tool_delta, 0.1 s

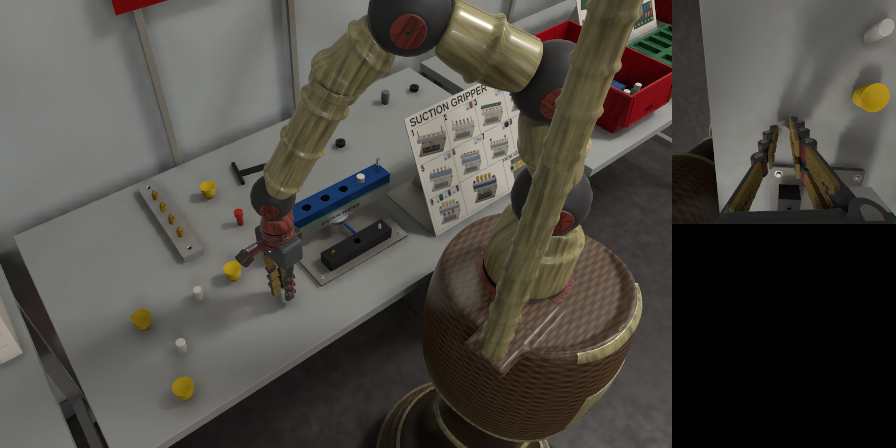R -119 978 737, 0 100 0, -68 0 74, 18. Base. Camera 1018, -1 72 69, 100 1 0

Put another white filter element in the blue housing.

R499501487500500500495 B500500500
